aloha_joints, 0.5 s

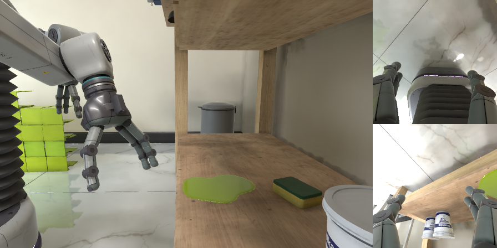R joints -6 39 -30 123 -10 -91 34, 342 -361 119, 3 -44 -90, 98 21 -7, 119, tips 0 -69 146, 12 67 147, -12 67 147. L joints 72 39 -84 115 -133 84 -13, 405 78 182, -1 0 -100, 0 -100 0, 126, tips 0 75 145, 12 -74 147, -12 -74 147. Torso joints 21. Camera 138 -709 278, 72 67 -18, 69 -73 0
[1.255, 0.679, -1.471, 2.015, -2.313, 1.461, -0.228, 1.00, 0.000, 0.075, 0.145, 0.012, -0.074, 0.147, -0.012, -0.074, 0.147, -0.106, 0.681, -0.526, 2.154, -0.173, -1.594, 0.596, 0.94, 0.000, -0.069, 0.146, 0.012, 0.067, 0.147, -0.012, 0.067, 0.147, 0.021]

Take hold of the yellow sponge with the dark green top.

[1.264, 0.688, -1.425, 2.075, -2.329, 1.523, -0.215, 1.00, 0.000, 0.075, 0.145, 0.012, -0.074, 0.147, -0.012, -0.074, 0.147, -0.146, 0.623, -0.458, 2.206, -0.238, -1.598, 0.535, 0.95, 0.000, -0.068, 0.146, 0.012, 0.067, 0.146, -0.012, 0.067, 0.146, 0.005]
